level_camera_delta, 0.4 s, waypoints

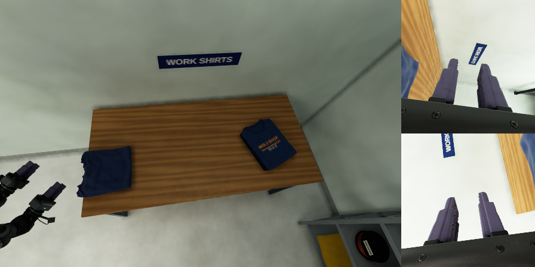R -630 1023 183, 53 0 85, 0 100 0, 31. L -797 1024 287, 53 0 85, 0 -100 0, 30. Base. Camera 1271, 7 89 44, 100 -8 0

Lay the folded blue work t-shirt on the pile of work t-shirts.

R500500501500500500500 L500500501500500500500 B503603359
